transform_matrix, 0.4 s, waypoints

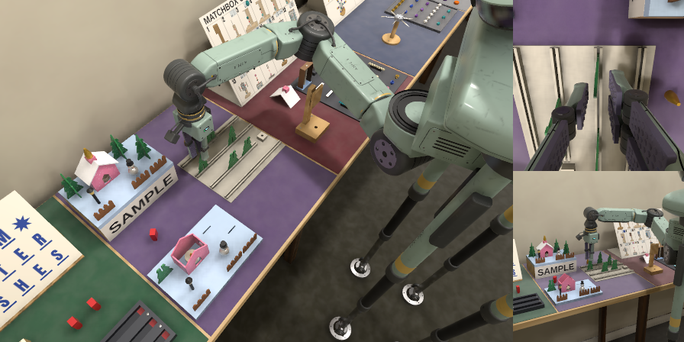R 699 134 92, 0 0 -100, 98 -21 0, 20. Base. Camera 305 590 827, 25 -52 -82, -90 -44 0
matrix: 0.206 0.979 -0.001 0.699 0.979 -0.206 -0.003 0.134 -0.003 0.000 -1.000 0.092; gripper: 0.020
base: 0.000 0.000 0.000

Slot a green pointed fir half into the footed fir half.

matrix: 0.205 0.979 -0.002 0.698 0.979 -0.205 0.001 0.134 0.001 -0.002 -1.000 0.082
